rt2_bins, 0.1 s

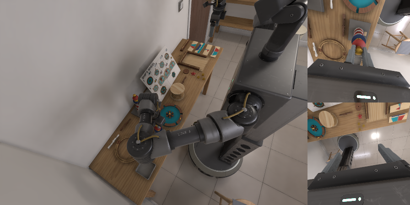R 340 -348 504, 0 0 -100, 0 -100 0, 110. L 440 311 239, 0 1 -100, -100 6 1, 21. Base. Camera 166 597 1118, 36 -41 -84, -87 -48 -14

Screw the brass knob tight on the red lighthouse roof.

0 128 128 128 128 128 128 0 128 128 128 128 128 89 233 128 128 128
